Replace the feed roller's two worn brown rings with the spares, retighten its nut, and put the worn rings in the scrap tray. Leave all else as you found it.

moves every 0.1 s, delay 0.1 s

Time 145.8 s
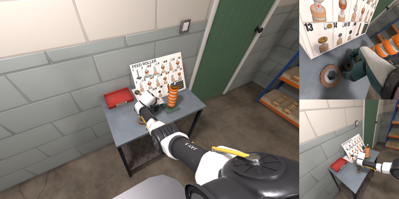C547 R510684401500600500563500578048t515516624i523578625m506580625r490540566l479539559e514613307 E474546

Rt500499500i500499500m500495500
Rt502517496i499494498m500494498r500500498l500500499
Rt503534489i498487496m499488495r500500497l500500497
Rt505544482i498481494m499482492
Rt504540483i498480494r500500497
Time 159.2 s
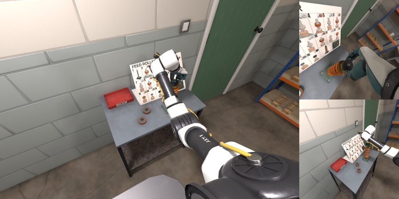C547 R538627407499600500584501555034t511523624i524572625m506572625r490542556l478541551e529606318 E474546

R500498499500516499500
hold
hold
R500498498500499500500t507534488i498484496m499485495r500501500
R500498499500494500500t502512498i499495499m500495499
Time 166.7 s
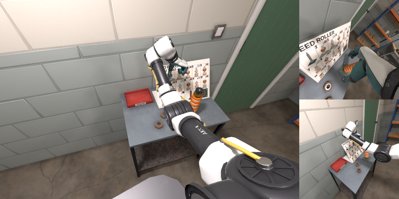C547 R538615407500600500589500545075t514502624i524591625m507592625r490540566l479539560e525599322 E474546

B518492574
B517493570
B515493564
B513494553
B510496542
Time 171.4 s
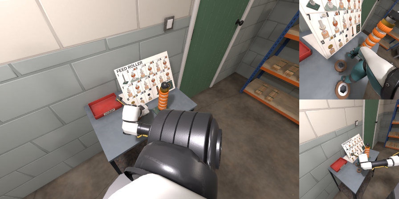C549 R482671370478596518564500577075t514502624i523591625m507592625r490540566l479539560e547622303 E434548

hold
R499500499
hold
hold
hold
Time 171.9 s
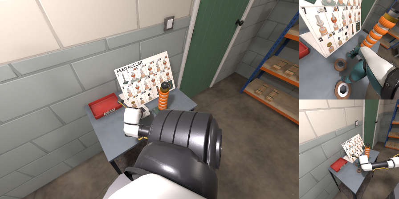C549 R482673370478596519565500576075t514502624i523591625m507592625r490540566l479539560e547622302 E434548

hold
hold
hold
R497499501
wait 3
R495500505
R492503510
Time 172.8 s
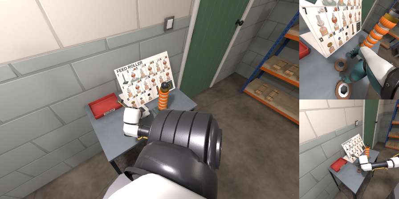C549 R482673370478596519565500576075t514502624i523591625m507592625r490540566l479539560e546622302 E434548

R490508513
R491513512
R494516508
R497517503
R499514500
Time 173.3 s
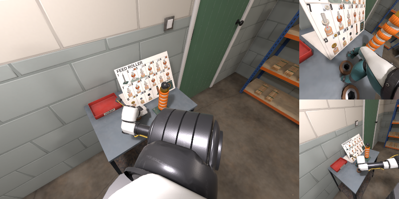C549 R478678376478596518565500576075t514502624i523591625m507592625r490540566l479539560e540625303 E434548

R499509499t501507500i500493500m500494500
R499504499t501513500i500487500m500488500
R499501500t500513500i500487500m500488500
Rt500512500i500488500m500488500
R499499499t500499500i500496500m500499500
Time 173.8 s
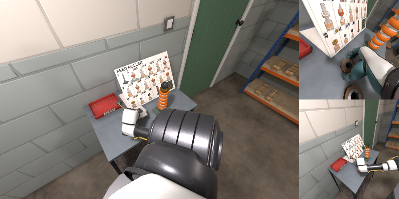C549 R478683376478596519565500576054t515512624i524580625m507582626r490540566l479539560e538626301 E434548

Rt501516498i499494499m499493498r500500498l500500499
Rt503534492i499486497m499485495r500500497l500500497
Rt504546485i498480495m499479493
R500495500t504544486i498479496r500500497l501500497
R500487500t504545485i498477495m500476493r500500497l501501498
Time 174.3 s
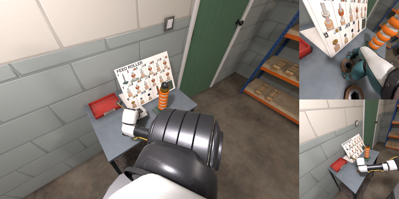C549 R478683376478596519565500576050t515514624i524578625m506580625r490540564l479539557e538627301 E434548

R496477500l501501498
R491470501t504545484r500500497l500500498
R482467503
R472466505r500500497l500500498
R462470507
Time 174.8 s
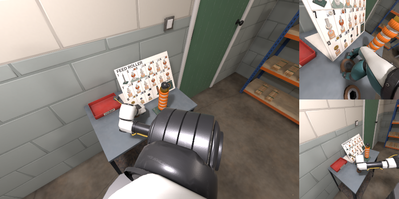C549 R473671377478596519565500576050t515515624i524577625m507580625r491540559l479540554e534626305 E434548

R454475509
R449482510500497500500r499501499l500501499
R447489511501491500500
R448495511501486500500
R449500511500484500500r500501499l500501499
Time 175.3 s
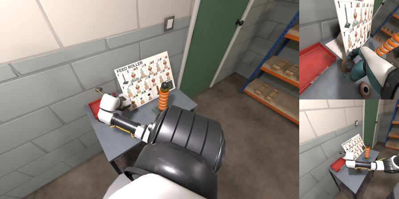C549 R450662382477596517558500581049t515515624i524577625m507580625r490541557l479541552e509629306 E434548

R449504511500483500500
R449508510500482501500
R452510509501483501500r500502499
R459511508501485501500
R465510507501487501500
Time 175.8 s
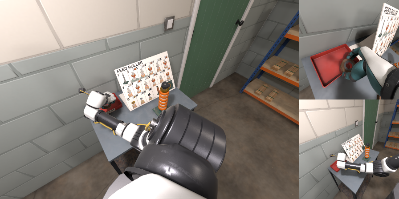C549 R427666387473596510535500594049t515515624i524577625m507580625r490542556l478542551e493626307 E434548

R472508506501490501500
R478505504500492500500
R484503502500495500500
R490500501501497501500
R496499500
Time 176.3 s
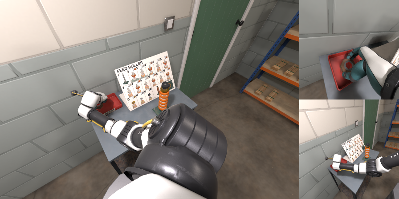C549 R412670390472596505519500598049t515515624i524577625m507580625r490543556l478542551e482621308 E434548

hold
R501497500500500500500
hold
hold
R500498498
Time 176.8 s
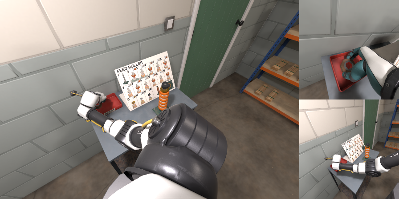C549 R411670391471596505517500598049t515515624i524577625m507580625r490543556l478542551e481620309 E434548

R501498499
R506501501
R512504503
R512510503
R508514502
R504518500
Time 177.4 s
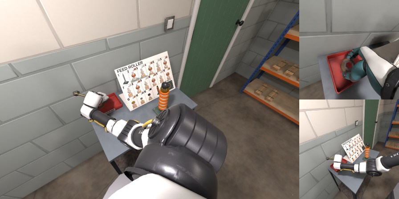C549 R415674392471596505517500598049t515515624i524577625m507580625r490543556l478542551e483621309 E434548

R502518499
R500515498
R500510498t503535491i497482497m499482496
R500504499t501512498i499494499m500494499
R501501499t500499500i500501500m500501500
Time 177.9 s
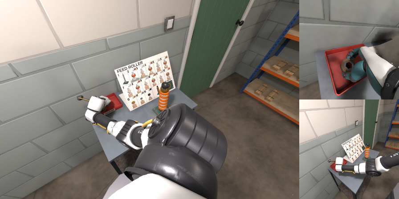C549 R415682392471596505517500598050t516514624i524578625m506581625r490543556l478542551e481620309 E434548

Rt500497500i501503500m501503500
Rt500496500i500505500m500505500
Rt499489500i500512500m500512500r500498504l501498502
Rt499492500i499509500m499508500r500499503l500498505
Rt500496500i499503500m500501500r500498507l500499504
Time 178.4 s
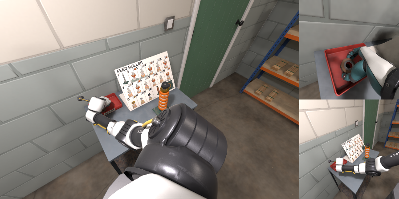C549 R415683392471596505517500598068t515506624i524587626m507590626r490542558l479541552e481620309 E434548

Rt500501500r500500504l500499503
Rt500502500m500497500r500500504l500500502
R502497498r500500502
Rr500500502l500500502
Rr500500502
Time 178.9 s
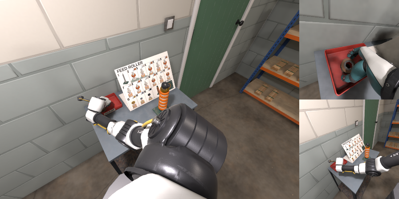C549 R416683392471596505517500598068t515505624i524588625m506588625r490541564l478540557e482620309 E434548

Rr500500502l501500502
Rr500499501
hold
R503494498
R508486497l500499501
R517478494500499498500t500497500i500504500m500503500
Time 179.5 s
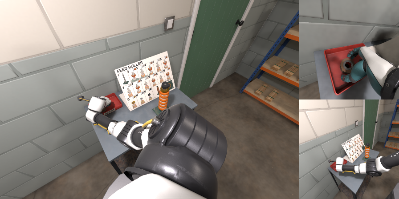C549 R417681392471596505517500598068t515505624i524588625m506588625r490540566l479539559e484621309 E434548

R528472489499498496500
R537472483499497495500i500503500
R543475477499496494500
R547481473499496494500
R548485471499496494500
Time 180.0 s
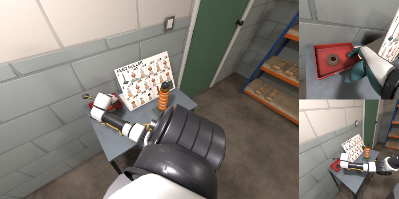C549 R435669383479598503512499599074t515503624i524591625m506591625r490540566l479539560e506628307 E434548

R549489470499497494500
R549492469499497493500
R549495469499496493500
R549497469499496494500
R548500469499496494500
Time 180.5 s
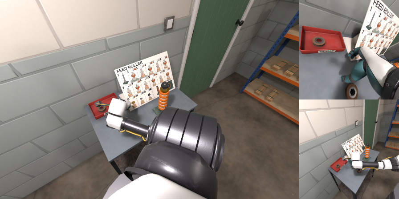C549 R461665368489599501506499600074t515503624i524591625m506591625r490540566l479539560e535626304 E434548

R547503468499497493500
R543506471499497494500
R537509475499497495500
R527511481500498496500
R515513489500499497500
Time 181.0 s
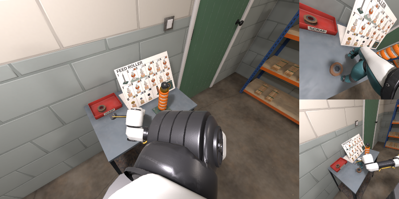C549 R481669354498600500501500600074t515503624i524591625m506591625r490540566l479539560e557618299 E434548

R505511495500499498500
R501506498
R499502499
hold
hold
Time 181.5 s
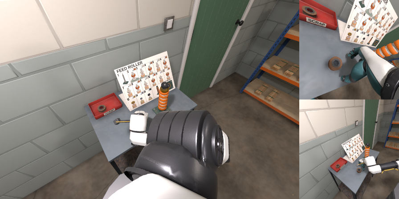C549 R483673353500600500500500600074t515503624i524591625m506591625r490540566l479539560e557618296 E434548

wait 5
R497500500
hold
hold
R499499500
hold
hold
R491500499
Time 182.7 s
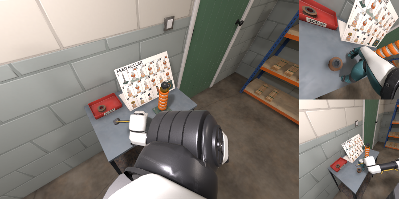C549 R483673354500600500500500600074t515503624i524591625m506591625r490540566l479539560e557619296 E434548

R484503499
R479507500
R481512500
R485516499
R492518499
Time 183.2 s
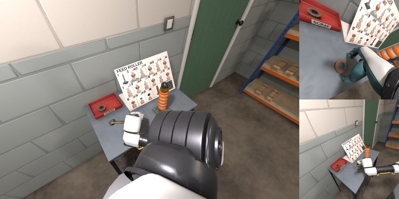C549 R476676354500600500500500600074t515503624i524591625m506591625r490540566l479539560e548625291 E434548

R497515500
R498510500t500506500i500495500m500494500
R499505499t500512500i500489500m500488500
R499502499t500512500i500489500m500488500
Rt500511500i500489500m500488500
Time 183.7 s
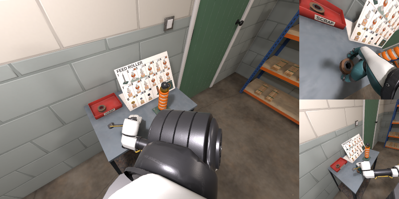C549 R474683354500600500500500600058t515510624i524584626m506583626r490540566l479539560e544628288 E434548

Rt500498500i500488500m500499500
Rt501514498i500494499m500492498r500500499l500501499
Rt502533493i499488498m499485496r500500497l501500497
Rt504547485i498482496m499479493
R499495500t504545486i498481496r500500497l501500497
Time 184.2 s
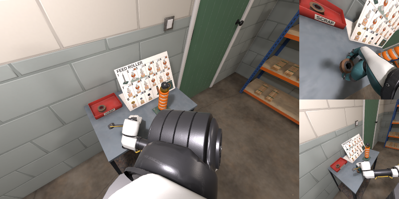C549 R474683354500600500500500600051t515513624i524578625m506579625r490540565l479539559e544628288 E434548

R499489500t504547484i498477495m500476492r500500497l501500497
R495483500t504546484m500475492
R489482500r500500497l500500498
R479483503r500500497l500500498
R470486506
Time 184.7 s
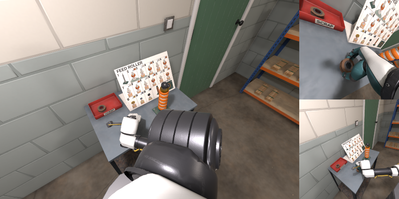C549 R471678354500600500500500600049t515514624i525577625m507579625r491540560l479539554e540629289 E434548

R461487513r499501498l500501498
R456489519
R456490527
R459492533t505546484r500501499l500501499
R463492538
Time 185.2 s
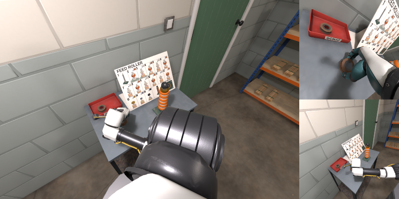C549 R452673364500600500500500600049t515514624i525577625m507579625r490541557l479540552e517632296 E434548

R468493541
R473494545r500501499l500501499
R477495547
R480495545
R483496540
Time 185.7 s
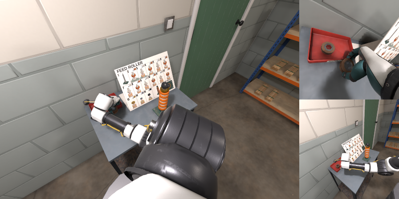C549 R438671384500600500500500600049t515514624i525577625m507579625r490542556l478542551e501627308 E434548

R486496534
R488497527
R490496520
R492497513
R494497508
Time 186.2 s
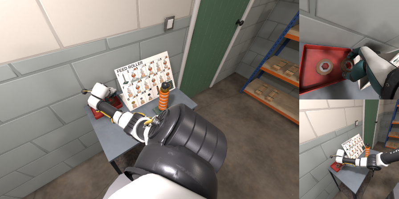C549 R431670401500600500500500600049t515514624i525577625m507579625r490542556l478542551e486617317 E434548

R497498503
hold
hold
hold
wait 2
R502497498
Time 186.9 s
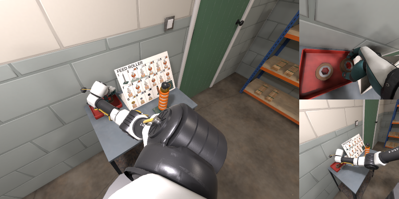C549 R429670403500600500500500600049t515514624i525577625m507579625r490542556l478542551e484616318 E434548

R502496498
hold
hold
hold
R500506498
R499515497
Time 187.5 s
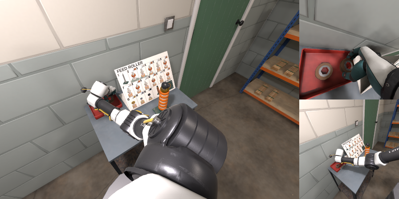C549 R430670403500600500500500600049t515514624i525577625m507579625r490542556l478542551e485616318 E434548

R500521496t506546483i496477494r500501500
R500521498
R501518498
R500512498500500500500t503536490i498482496m499482495
R500505499t500513499i500494500m500494499
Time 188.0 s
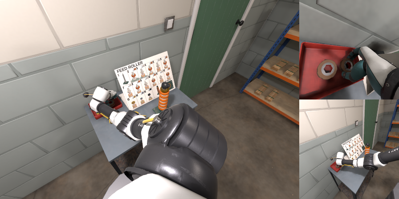C549 R430681402500600500500500600049t518514624i523578625m506579625r490543556l478542551e482615317 E434548

R501501499t499499500i501501500m501501500
Rt499497500i500503500m501503500
Rt499496500i500505500m501505500
Rt498489499i500512500m500512500r500498503l500499504
Rt498492500i500508500m500509500r500498506l500499503
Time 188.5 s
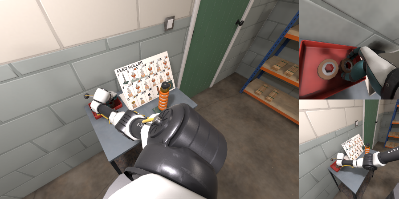C549 R429683402500600500500500600059t517510625i524583626m507583625r490543556l478542551e480615317 E434548

Rt498497500i500503500m499503500r500500505l501498506
R500493499r500499503l500500503
R500485498t499503500r500500502l500500503
R501475497t500502500m500499500r500500502l500500502
R501467493r500500502
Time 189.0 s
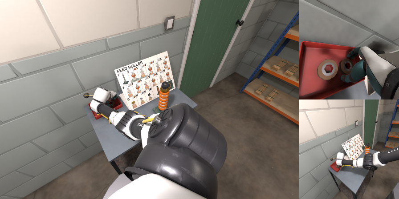C549 R429680402500600500500500600069t515504625i524588626m506589626r490541562l478540557e482615317 E434548

R501461486r500500502
R500459476r500500502l501500501
R501460468r500500502
R501463464
R501469466r500499501l500499501
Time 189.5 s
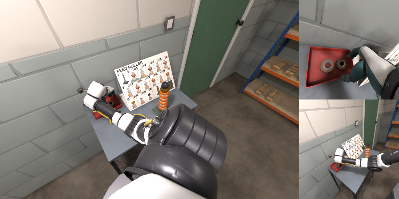C549 R430661392500600501500499600068t515506625i524588626m506588626r490541565l479540559e491622313 E434548

R500475470
R500481477
R500486483
R500491489
R500495494
